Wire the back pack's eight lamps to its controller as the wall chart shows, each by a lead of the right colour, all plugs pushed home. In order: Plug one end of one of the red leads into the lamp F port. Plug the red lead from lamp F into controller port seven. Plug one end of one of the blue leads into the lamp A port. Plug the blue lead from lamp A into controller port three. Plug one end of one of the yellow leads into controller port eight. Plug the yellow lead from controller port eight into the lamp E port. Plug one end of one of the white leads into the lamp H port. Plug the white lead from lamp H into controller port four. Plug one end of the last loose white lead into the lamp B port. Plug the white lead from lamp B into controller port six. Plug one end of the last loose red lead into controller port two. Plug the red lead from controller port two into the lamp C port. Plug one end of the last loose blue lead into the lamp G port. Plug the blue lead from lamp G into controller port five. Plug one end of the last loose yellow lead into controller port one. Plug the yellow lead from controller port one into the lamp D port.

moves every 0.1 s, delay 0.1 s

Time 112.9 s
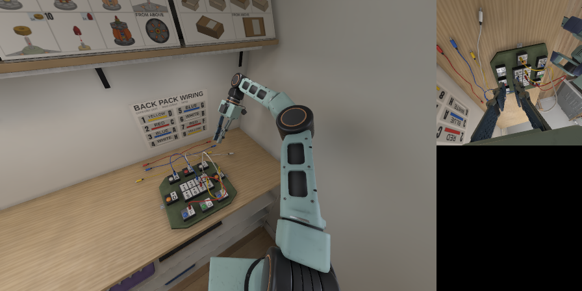C542 R502618398465589470557495418021e557557336 E502542

R527510522512507487500
R514515519513507484500
R502519516513507481500e492482493
R495520513513506480500e483483496
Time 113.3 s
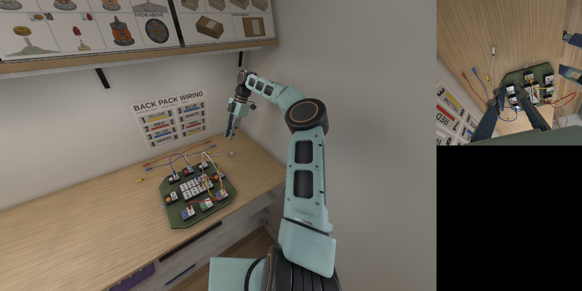C542 R512624408486599492546499411021e557550333 E502542

R490520511512506479500e474487499
R488520510511506479500
R486521509510505478500
R485521508510505478500
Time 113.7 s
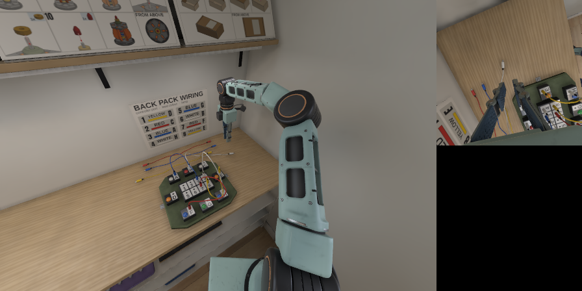C542 R510633412513599506539500408021e543547334 E502542

R483523507510505478500
R482526506509506478500
R482530505508506478500
R483533502507505479500
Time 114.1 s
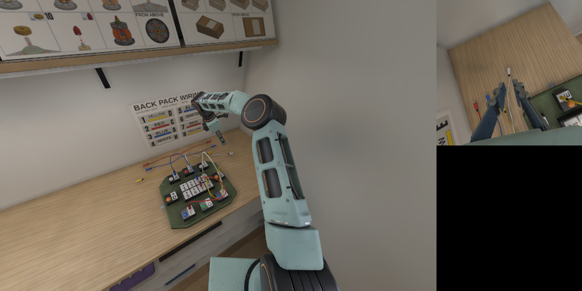C542 R504643416545588516531501405021e520556338 E502542

R487532501505504483500
R493528500504503488500
R498520500502501493500
R501512500501500497500
